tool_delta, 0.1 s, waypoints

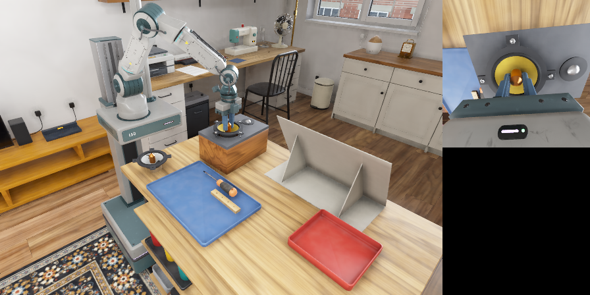R 30 552 1056, 0 100 0, 72 0 69, 25. Base. Camera 718, 0 53 85, 100 0 0

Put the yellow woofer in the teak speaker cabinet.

R500499502500499502475 B500500500
